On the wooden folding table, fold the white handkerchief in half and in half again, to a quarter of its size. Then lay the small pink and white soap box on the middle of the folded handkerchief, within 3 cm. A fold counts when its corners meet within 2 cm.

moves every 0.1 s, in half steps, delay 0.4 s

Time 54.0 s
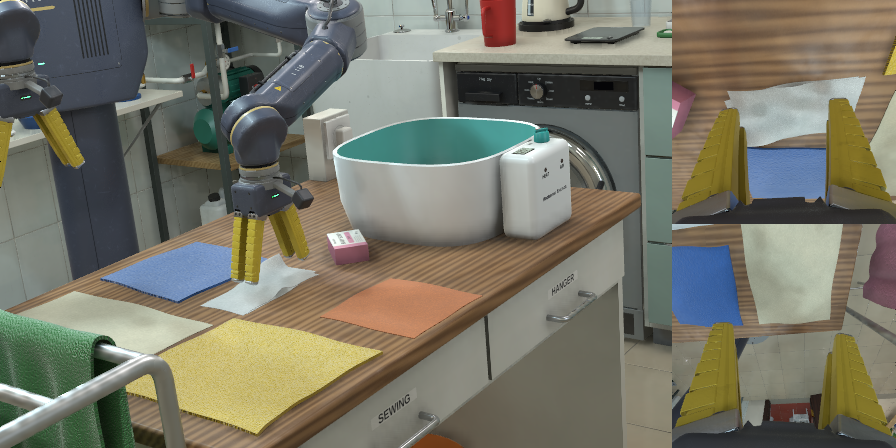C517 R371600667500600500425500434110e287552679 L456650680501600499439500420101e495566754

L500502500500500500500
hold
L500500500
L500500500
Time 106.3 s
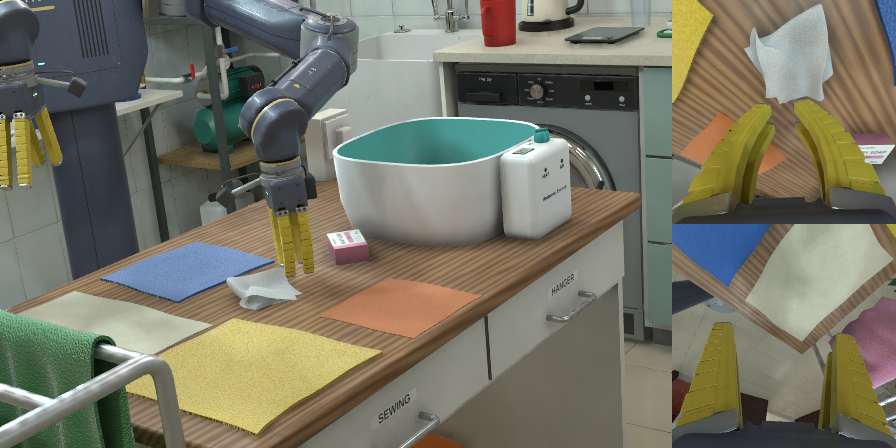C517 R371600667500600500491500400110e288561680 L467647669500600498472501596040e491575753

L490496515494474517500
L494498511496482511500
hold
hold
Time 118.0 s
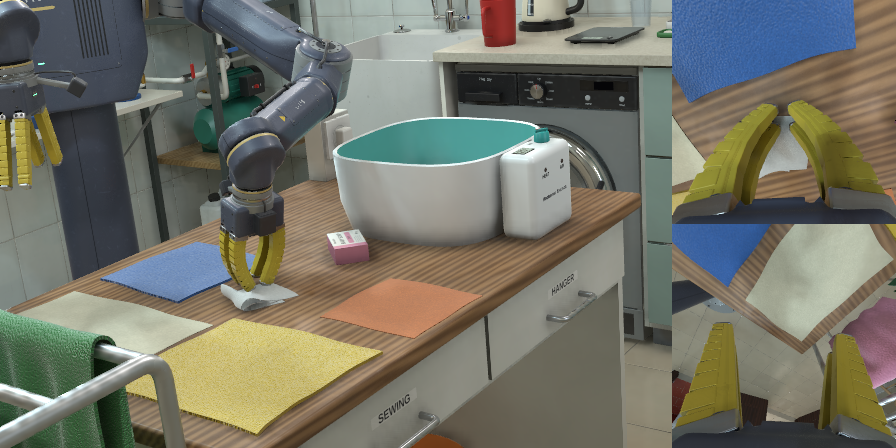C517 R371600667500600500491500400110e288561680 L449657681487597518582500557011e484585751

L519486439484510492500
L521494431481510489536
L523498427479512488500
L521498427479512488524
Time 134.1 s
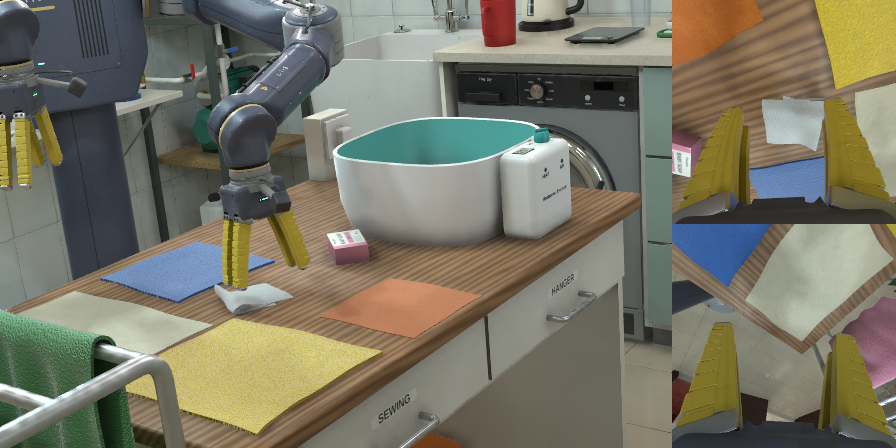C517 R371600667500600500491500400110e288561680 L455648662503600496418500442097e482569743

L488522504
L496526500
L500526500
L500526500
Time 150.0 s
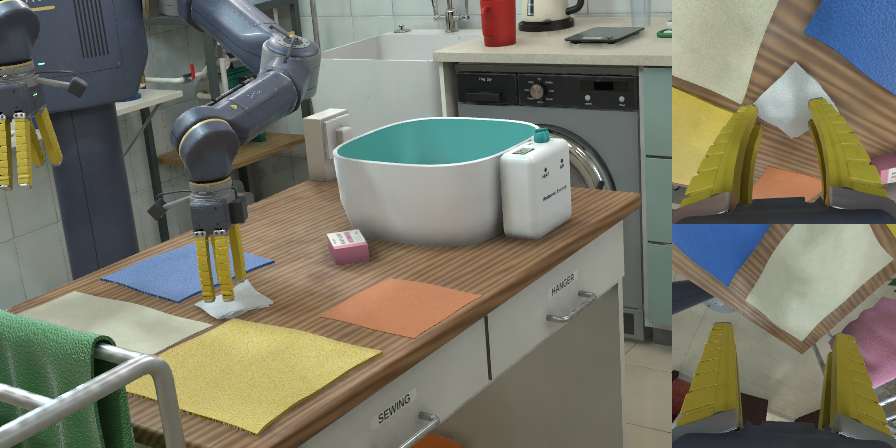C517 R371600667500600500491500400110e288561680 L441650659500600500520500598066e471581739

L506502500500538500500
L506502500500538500503
L506500500500538500500
L506500500500538500503
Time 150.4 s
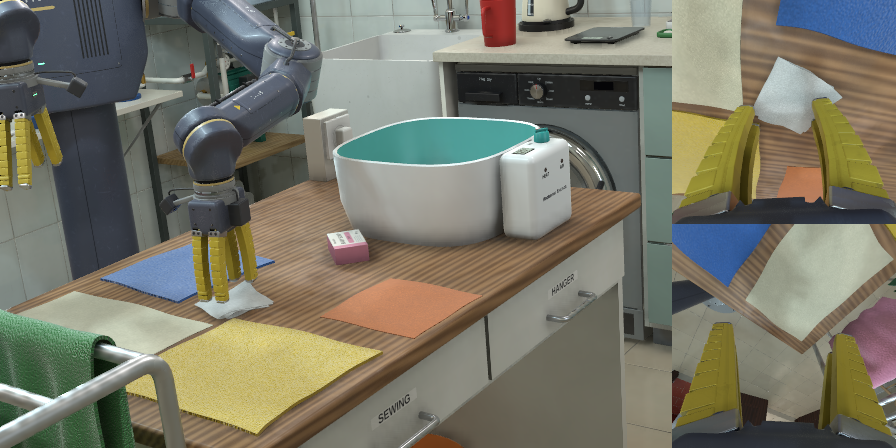C517 R371600667500600500491500400110e288561680 L442651659500600500547500588074e471582740

L507502498500538500500e506498502
L506504500500536500500
L506508500500528500500
L504512500500518500500
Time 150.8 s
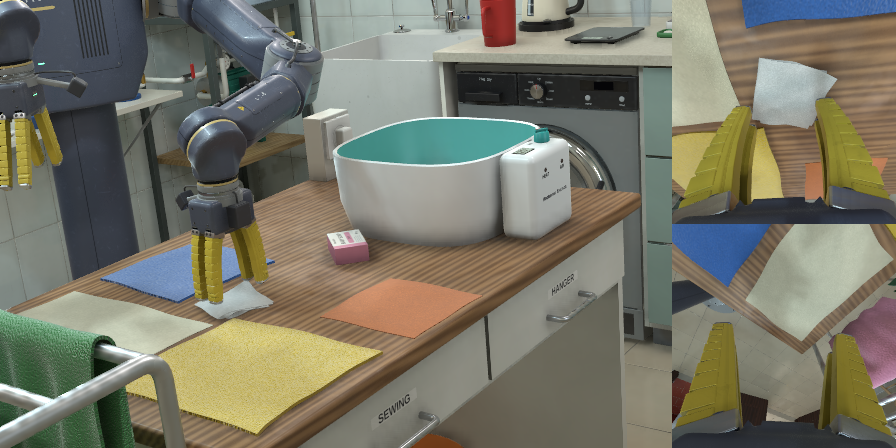C517 R371600667500600500491500400110e288561680 L443651659500600500570500571081e471583740

L502510501
hold
hold
hold
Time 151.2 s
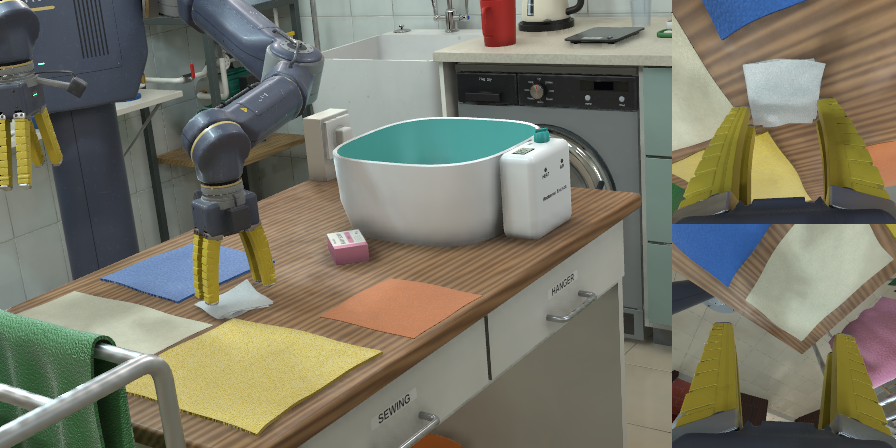C517 R371600667500600500491500400110e288561680 L445652659500600500584500555081e471583740

L508500490496500499483
L514498480491500495465
L515498476491500495500
L515496476491500495460
L517496477489500494462
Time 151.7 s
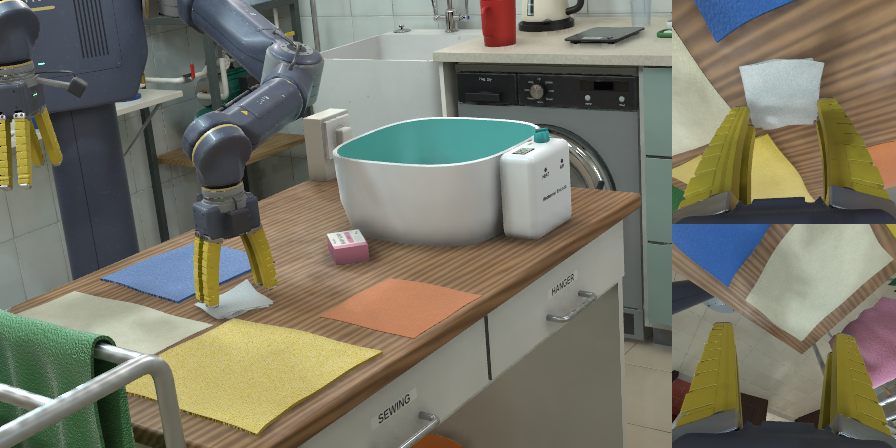C517 R371600667500600500491500400110e288561680 L445653659500600500584500554081e471584740

L517498477489500494500
L517500478491500495500
L514502480493500495500
L509508488495500496500
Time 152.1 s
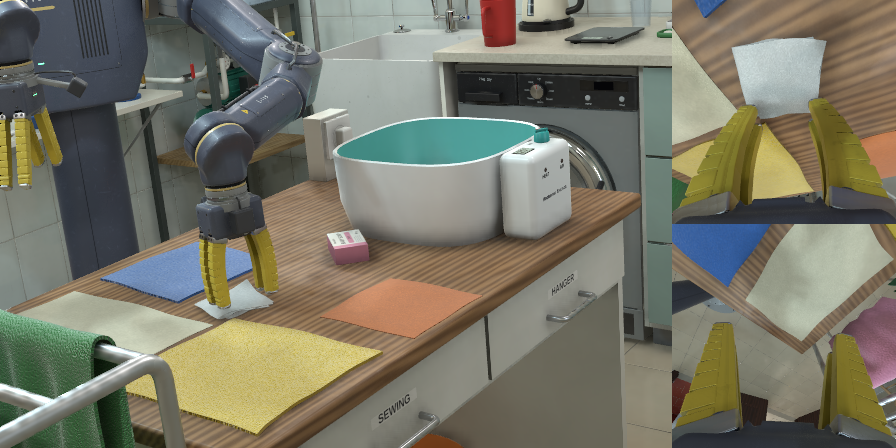C517 R371600667500600500491500400110e288561680 L448652654504600494584500554049e471583740

L503514497
L500516500
L500516500
L500514500
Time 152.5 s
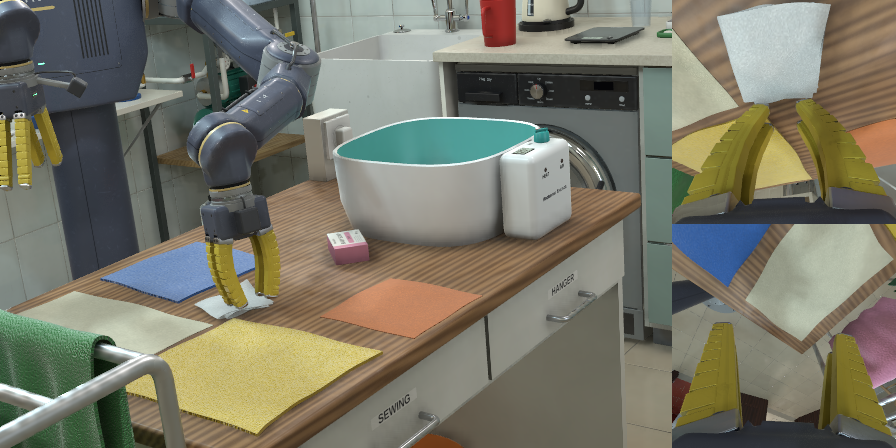C517 R371600667500600500491500400110e288561680 L452652649508599488584500554032e469583739

L500510500
L500506500500500500497
L500504500500500500508
L500504500
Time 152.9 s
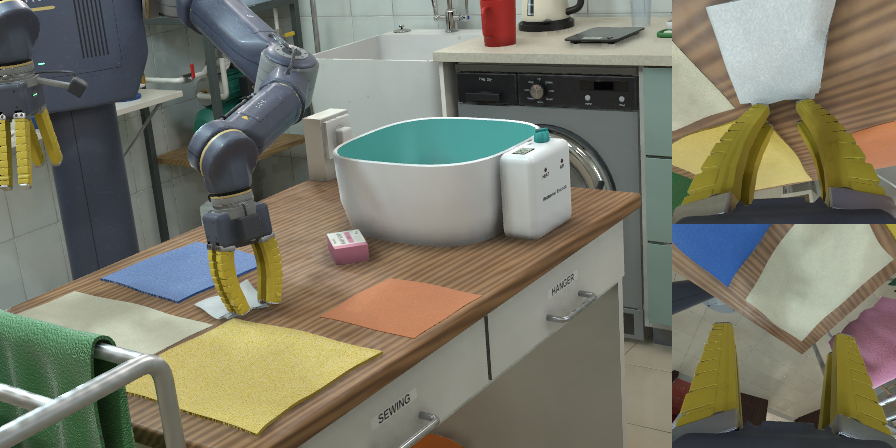C517 R371600667500600500491500400110e288561680 L452656649508599488584500554032e468585739

hold
L500504500
hold
hold
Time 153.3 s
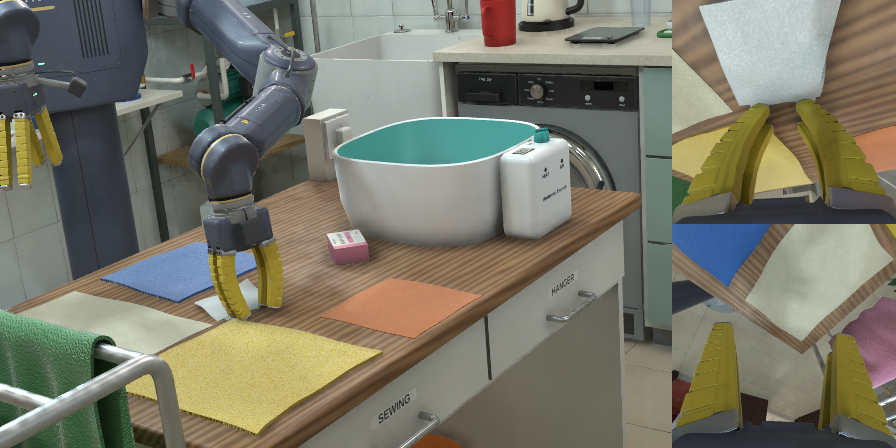C517 R371600667500600500491500400110e288561680 L452657649508599488584500554032e468585739

hold
L500504500500500500510
hold
L500504500500500500506
L498504499
L497502497500500500509
hold
L494502498
L494502498
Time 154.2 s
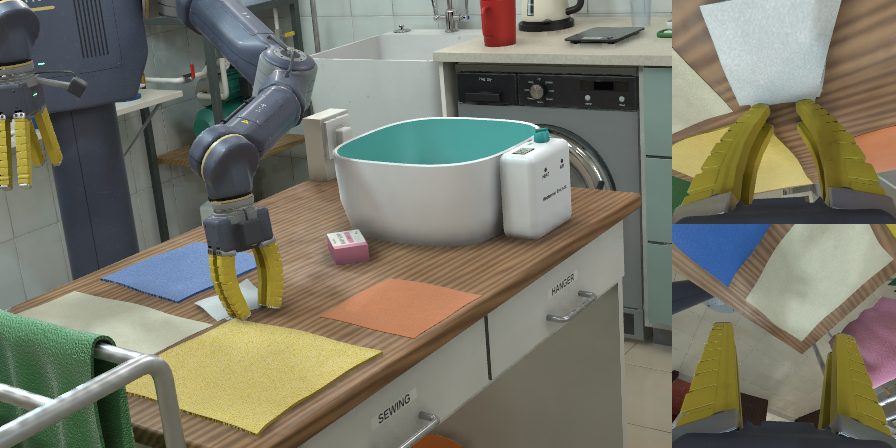C517 R371600667500600500491500400110e288561680 L452657649508599488584500554036e468585739

hold
hold
hold
L498504499500500500497
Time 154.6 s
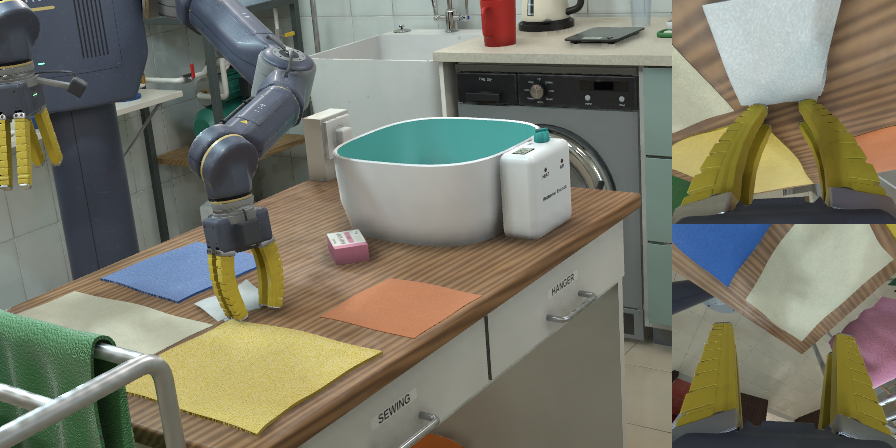C517 R371600667500600500491500400110e288561680 L451657649508599488584500554038e467585739

hold
hold
L500502500500500500508
hold
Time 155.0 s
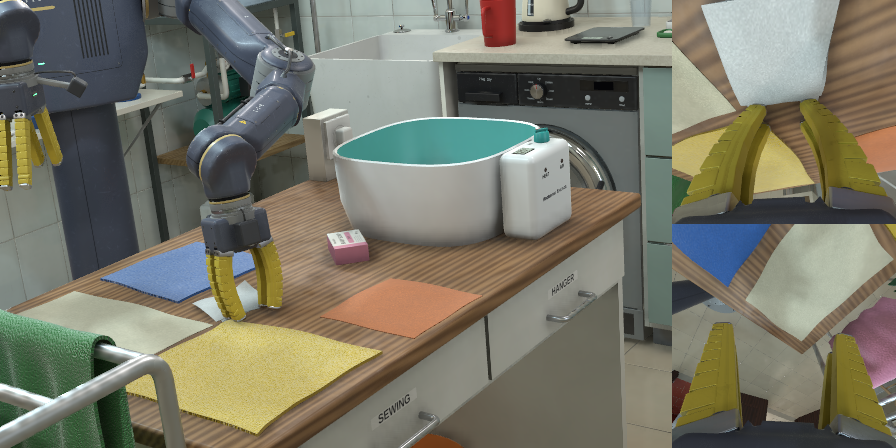C517 R371600667500600500491500400110e288561680 L451657649508599488584500554041e467585739

hold
hold
hold
L500504500498500499503
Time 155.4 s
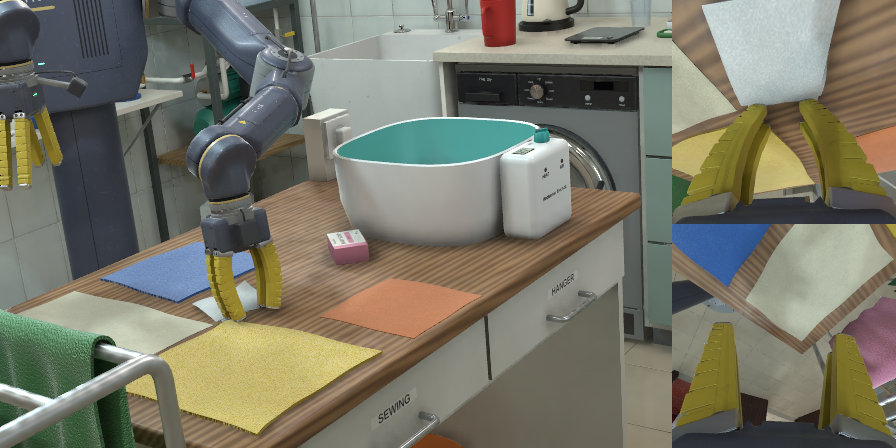C517 R371600667500600500491500400110e288561680 L451657649508599488584500554040e467585739

hold
hold
L498504499
L496502499
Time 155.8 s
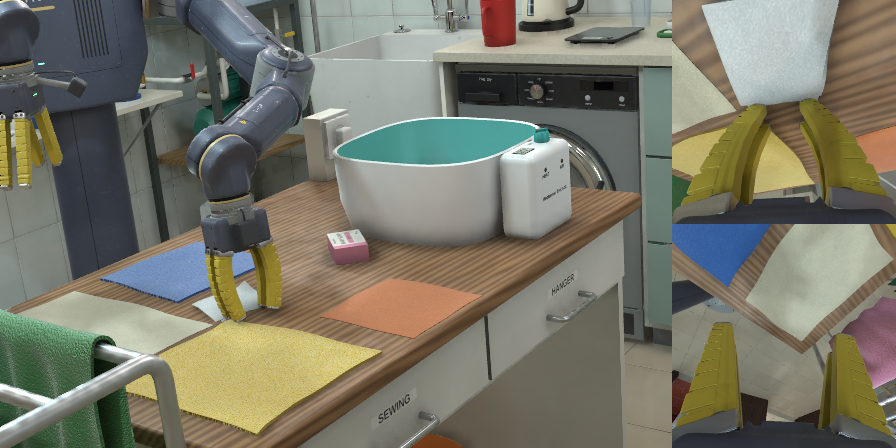C517 R371600667500600500491500400110e288561680 L451657649508599488584500554044e467585739

hold
hold
L498496499
L498490499
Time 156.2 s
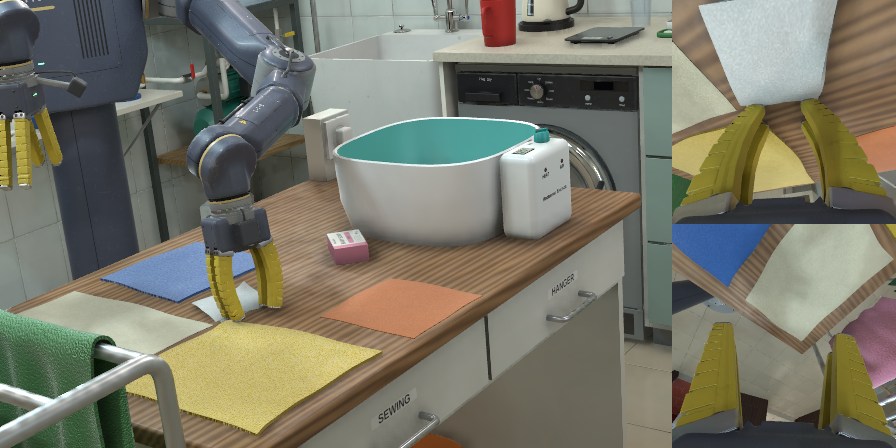C517 R371600667500600500491500400110e288561680 L451657649508599487584500554044e467585739

L499478502
L500468506502500501510
L500470523506502502500
L498478544511504506522
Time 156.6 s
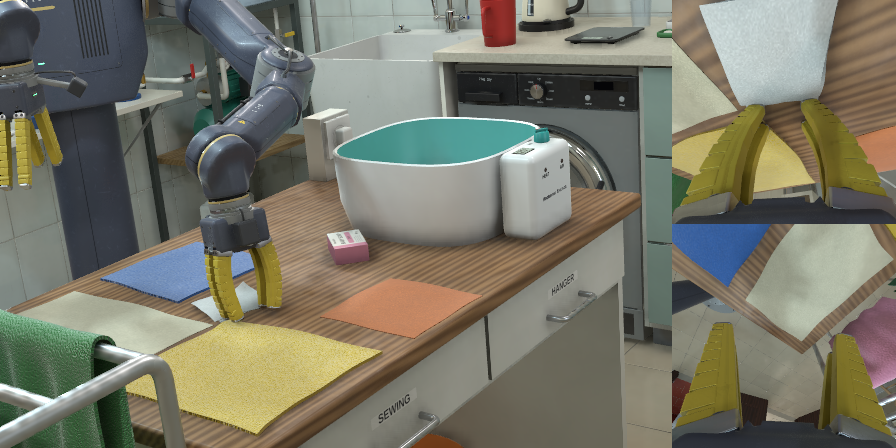C517 R371600667500600500491500400110e288561680 L450656648508599487584500554045e467585739

L499484559512506507500
L496484563512506507531
L495486558512506507500
L498488551512504507500
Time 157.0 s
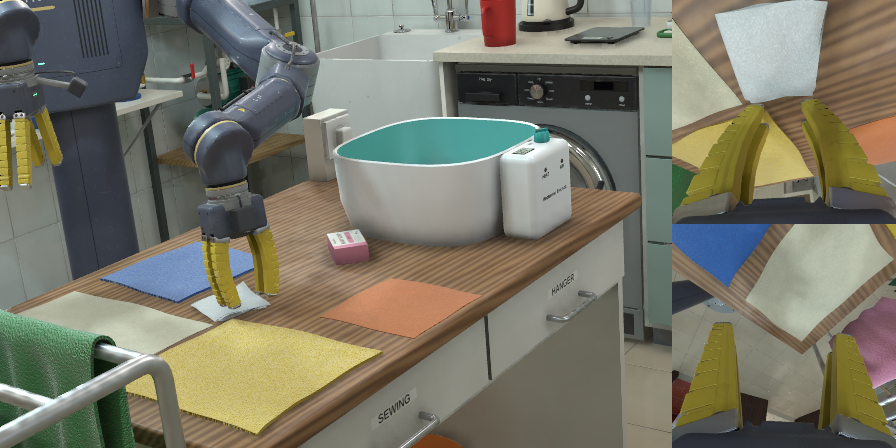C517 R371600667500600500491500400110e288561680 L450650652507599489584500554045e472583741

L499494532509502505500
hold
L499500502
hold
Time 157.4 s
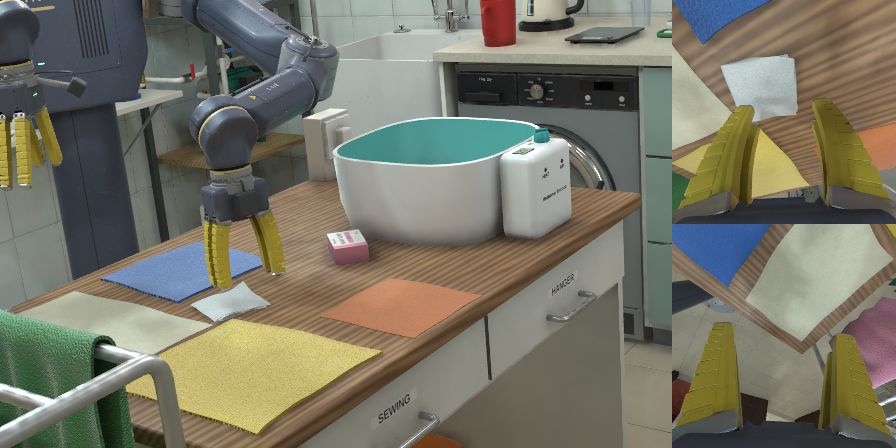C517 R371600667500600500491500400110e288561680 L449647664502600497587500550077e481582746

L503500503502502501500
L519496518504506501500
L538492536507510503500
L556486551511514504500
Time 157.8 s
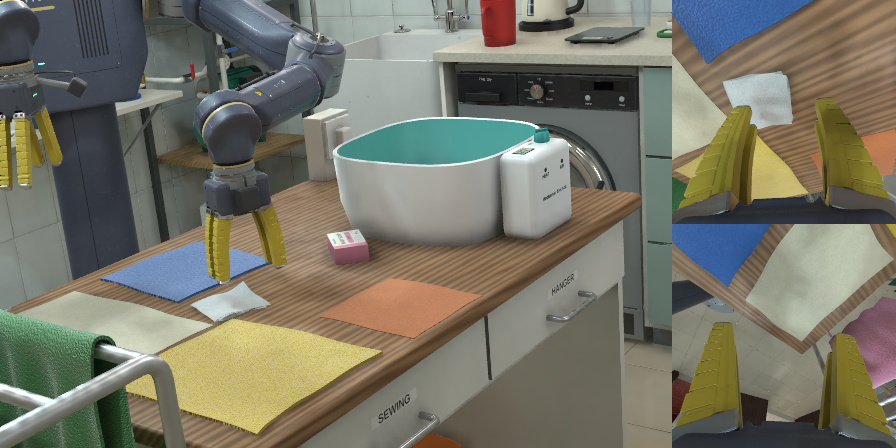C517 R371600667500600500491500400110e288561680 L449646667500600500587500549077e481582747

L565484561515518506503
L571482567517520506500
L573482568518520504504
L572482565518520504500
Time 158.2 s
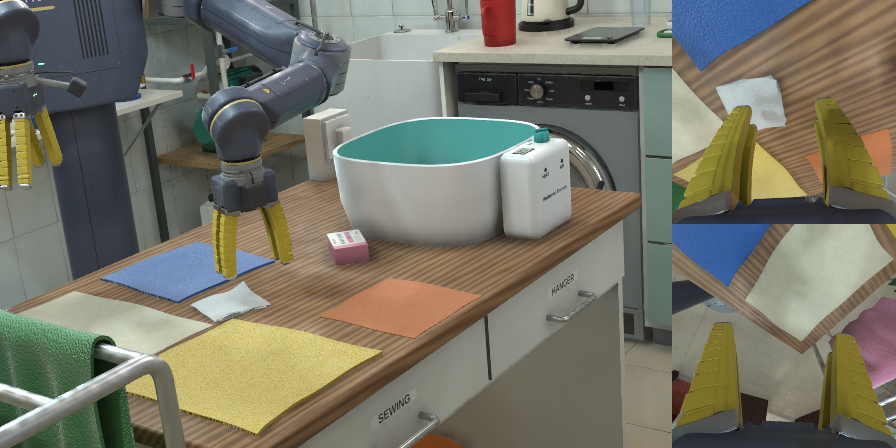C517 R372600667500600500491500400110e288561680 L454645672499600503589499545077e487580752

L572482565518520504500
L571482567517518506500
L569484566515518506500
L560486557514516503500
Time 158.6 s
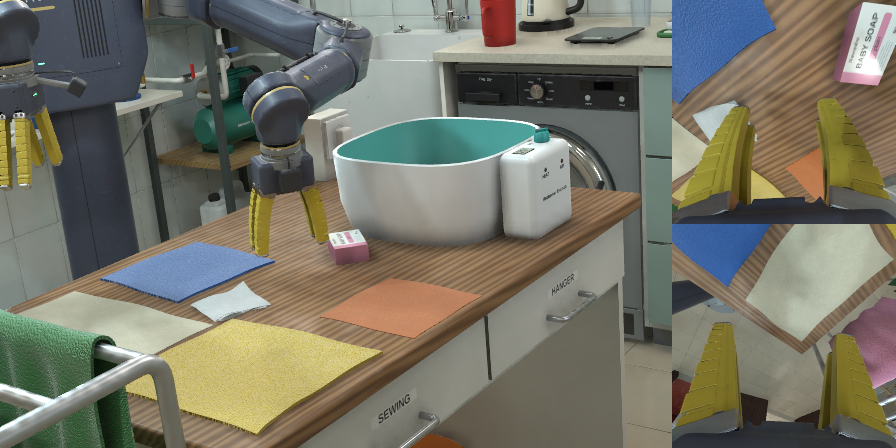C517 R371600667500600500491500400110e288561680 L469641686497599515595498531081e497577761

L548488543512514502500
L526492522
L510498508
hold
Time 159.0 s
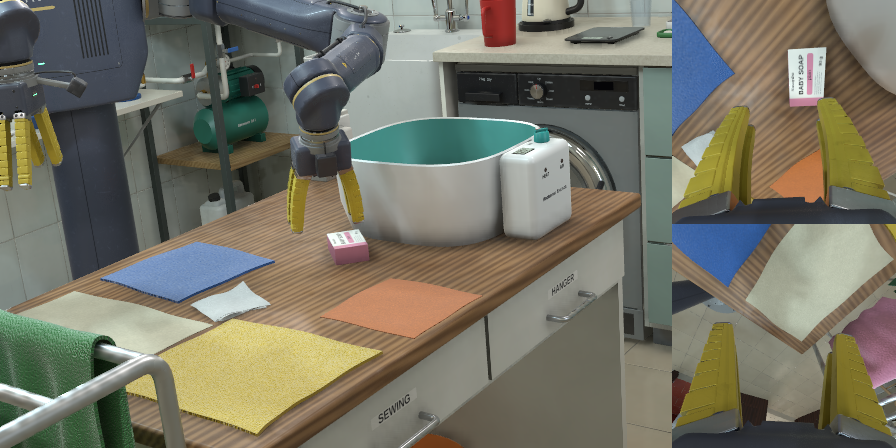C517 R371600667500600500491500400110e288561680 L484638700496596526598500517081e505573770

hold
L501526509502500501497
L502550518502498501500
L502564522
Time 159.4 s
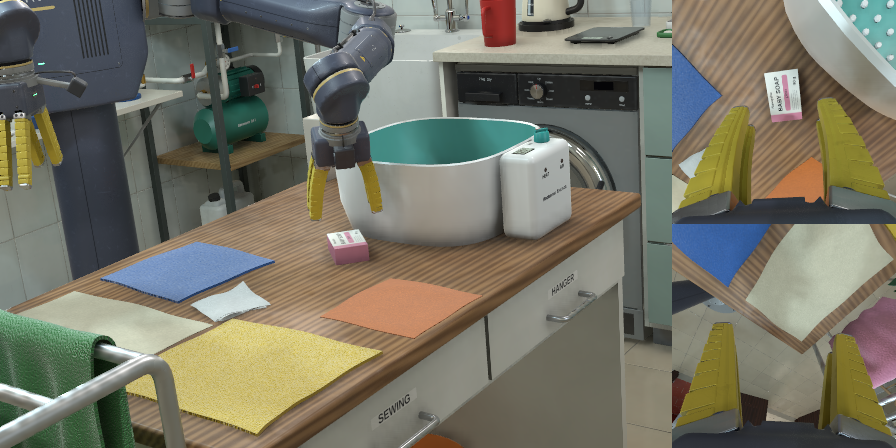C517 R371600667500600500491500400110e288561680 L489637705496595530599500513081e507572772

L500560522498498499500
L499554519
L499544515500498500497
L499524508
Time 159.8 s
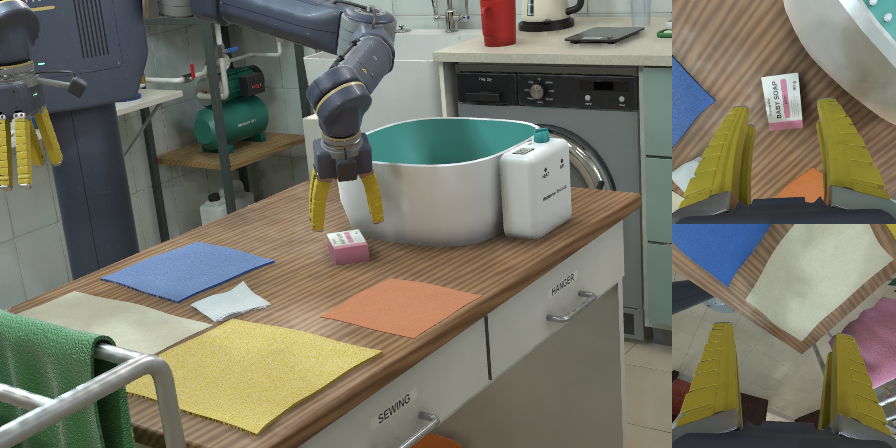C517 R372600667500600500491500400110e288561680 L489645708495595531599500514081e506577774

hold
L500500500
L500500500498500499476
hold
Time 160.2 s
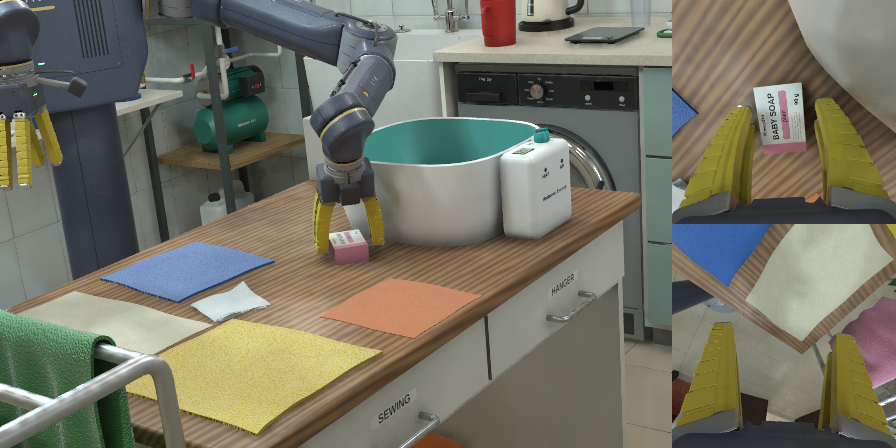C517 R371600667500600500491500400110e288561680 L489654711495595531599500515077e506583776

hold
hold
hold
hold
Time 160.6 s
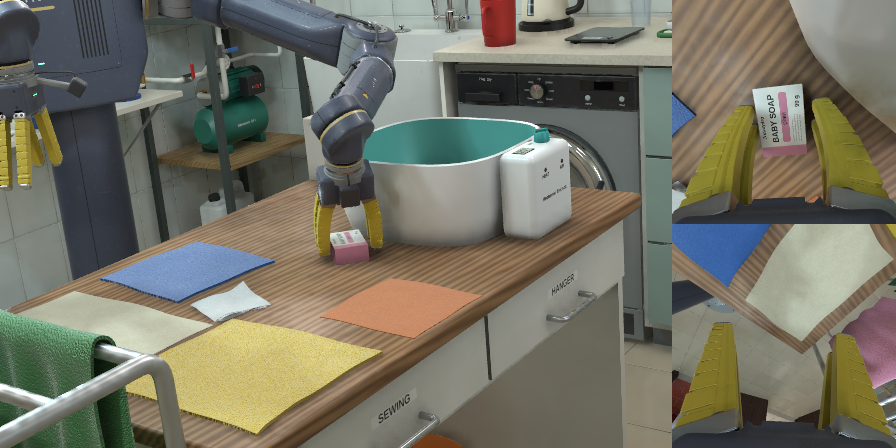C517 R371600667500600500491500400110e288561680 L489654711496595530599500515059e506583777

L490478492500500500495
L481454482
L471438470
L461440462502496501500
L446458446502490501500
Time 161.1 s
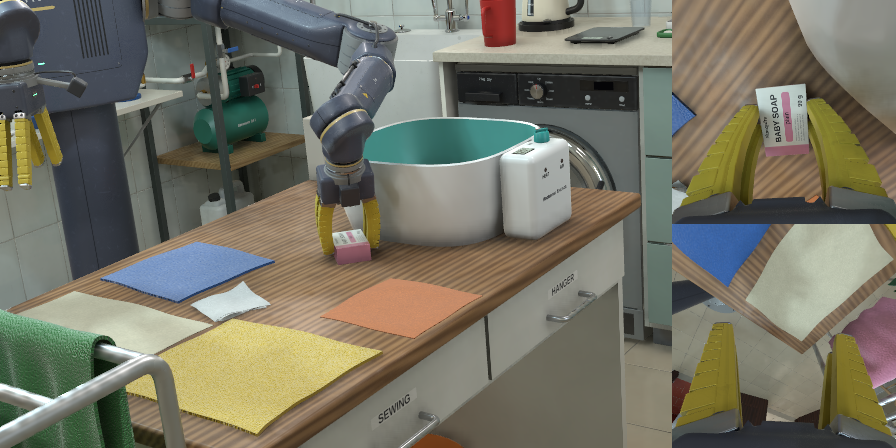C517 R371600667500600500491500400110e288561680 L489654711496595530599500515056e506582776

L433480434500484500500
L426496430500480500500
L425498427500480500500
L425498427500480500500
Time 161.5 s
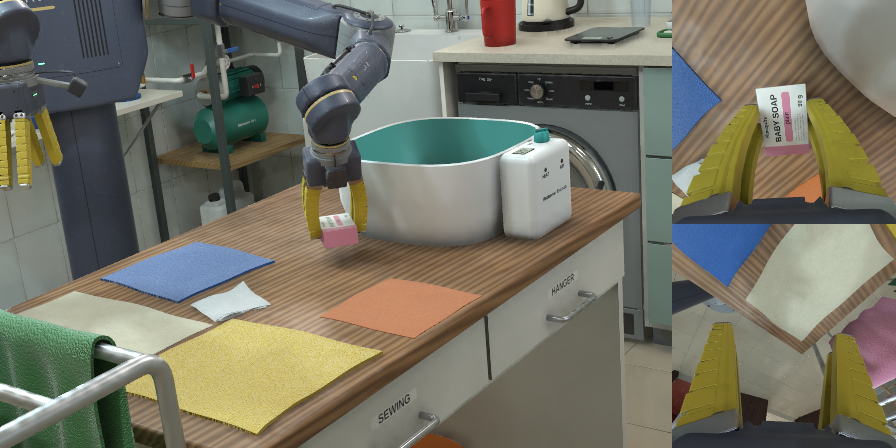C517 R372600667500600500491500400110e288561680 L482642704495595530599500517056e503575768

L424500429498480499500
L426500430498480499500
L426500430498482499500
L426502430498482499500
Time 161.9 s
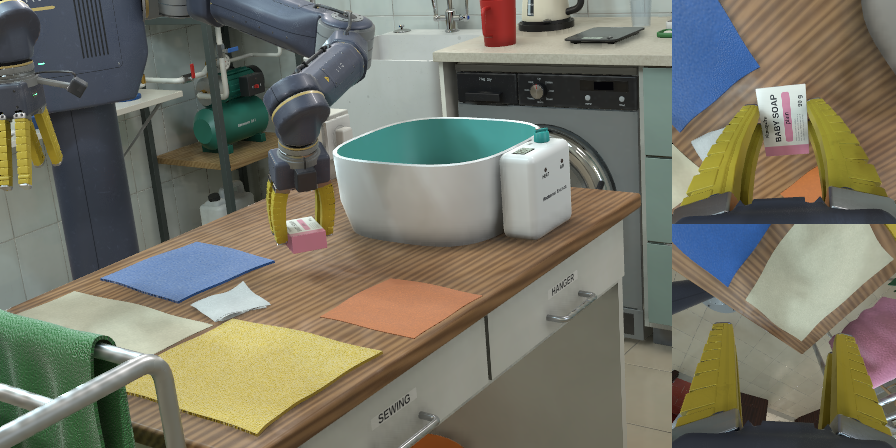C517 R372600667500600500491500400110e288561680 L466641688490595530595500531056e490574752

L431504434498482499500
L449514449498484499500
L466528466498490499500
L483538483
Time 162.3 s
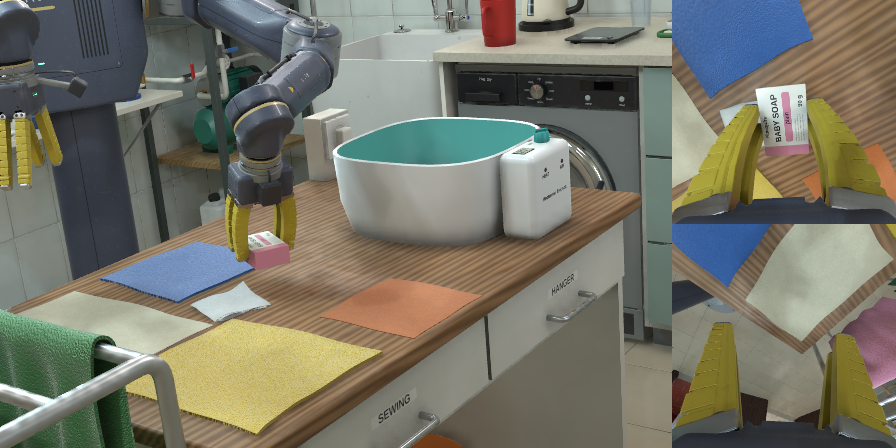C517 R371600667500600500491500400110e288561680 L450641673486595528590500544056e474574739

L491540490498498499500
L499540497
L500538500500500500521
L500524500
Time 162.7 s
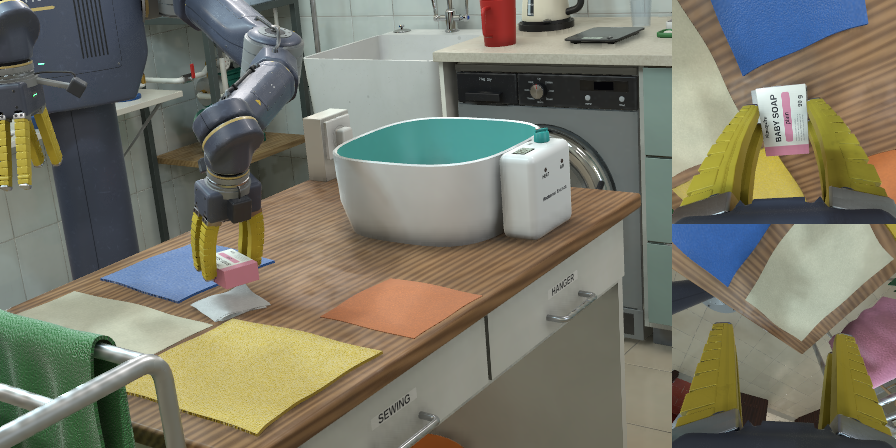C517 R372600667500600500491500400110e288561680 L440645664484595527585500552056e461576732

L500508500
L502500501498500499500
hold
L500500500
